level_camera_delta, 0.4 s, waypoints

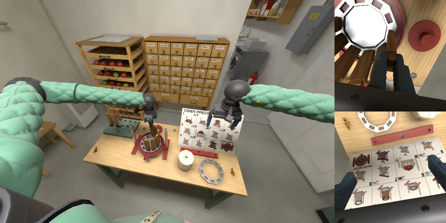R 274 445 380, 0 100 0, -99 0 17, 110. L -113 600 527, 0 100 0, 17 0 99, 11. Camera 798, 0 67 74, 100 0 0

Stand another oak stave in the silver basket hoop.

R500500500500500500500 L500509499500500500489
